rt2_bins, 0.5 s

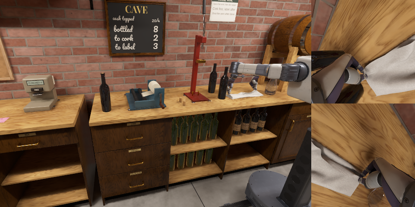R 626 -134 947, -58 -10 -81, 82 -4 -58, 0, tips 15 39 125, 16 52 126, 7 45 63, -10 43 56, -22 42 51. L 617 184 936, -51 24 -83, -86 -17 48, 0, tips 13 -40 125, 16 -53 126, 7 -45 62, -10 -43 56, -22 -42 51. Base. Camera -735 1271 1480, 89 -23 -39, -24 -97 1

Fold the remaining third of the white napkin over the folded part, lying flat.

0 130 122 119 128 125 128 255 128 128 128 128 128 128 128 128 128 128 128 128 128 128 128 128 130 126 128 128 128 255 128 128 128 128 128 128 128 128 128 128 128 128 128 128 128 128 128 128
